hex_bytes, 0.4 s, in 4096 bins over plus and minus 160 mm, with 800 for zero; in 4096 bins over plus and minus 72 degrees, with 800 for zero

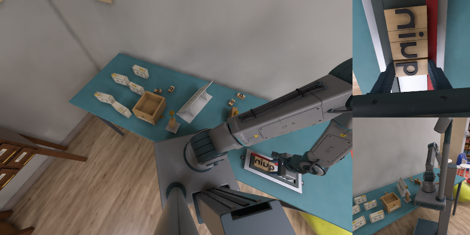R 530 704 48, 0 100 0, 41 0 91, 55. Base. Head -12 63. Camera 746, 0 89 45, 100 0 0

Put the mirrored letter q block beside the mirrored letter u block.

8308037F380080080097C800800800800800
